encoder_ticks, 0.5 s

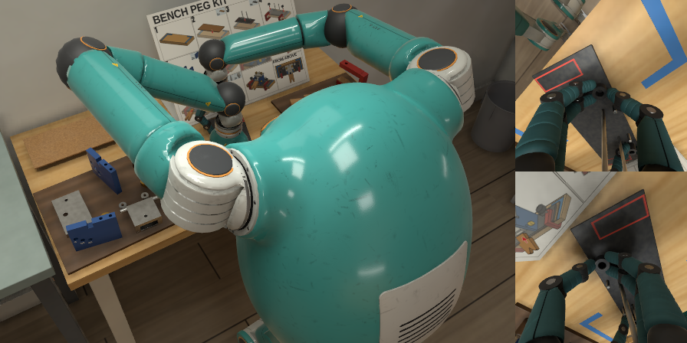R joints 87 30 -78 84 79 -80 -157, 478 -12 24, 0 0 -100, -65 -76 0, 12, tips 0 -16 145, 12 13 146, -12 13 146. L joints 105 36 -106 118 -100 59 149, 330 35 25, 0 0 -100, 71 70 0, 14, tips 0 16 145, 12 -15 147, -12 -14 146. Torso joints 460. Base. Camera -355 417 934, 54 -37 -75, -53 -85 3
3042,2391,1156,2998,2945,1141,256,12,0,-16,145,12,13,146,-12,13,146,3247,2461,844,3389,914,2724,3746,14,0,16,145,12,-15,147,-12,-14,146,460,0,0,2048

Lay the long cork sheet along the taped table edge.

3037,2403,1157,3021,2936,1141,301,0,0,14,128,12,-11,134,-12,-10,134,3247,2468,840,3397,909,2721,3714,0,0,-5,135,12,3,139,-12,3,139,460,0,0,2048
